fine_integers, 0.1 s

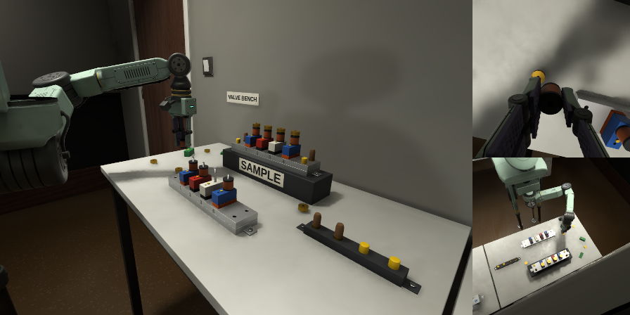R 635 165 971, 0 1 -100, 27 -96 -1, 24. Base. Camera 249 -551 1175, 63 71 -32, 75 -66 1
63478,16461,97099,-31011,-4207,-95,2423,0,0,0

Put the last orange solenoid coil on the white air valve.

62189,9460,98699,-31315,-3002,69,1319,11,-8,0
